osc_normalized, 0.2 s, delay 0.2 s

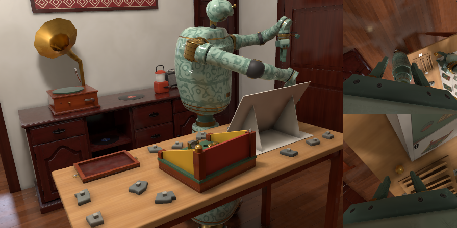R 481 35 58, 0 0 -100, -75 -66 0, 54. L 390 322 323, 0 0 -100, 37 -93 0, 62. Base. Camera 731 -1596 555, -50 82 -29, 86 51 -6

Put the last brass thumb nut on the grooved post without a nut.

[0.015, -0.020, -0.073, 0.000, 0.000, 0.000, 0.02, 0.000, 0.000, 0.000, 0.000, 0.000, 0.000, -0.13, 0.000, 0.000, 0.000]
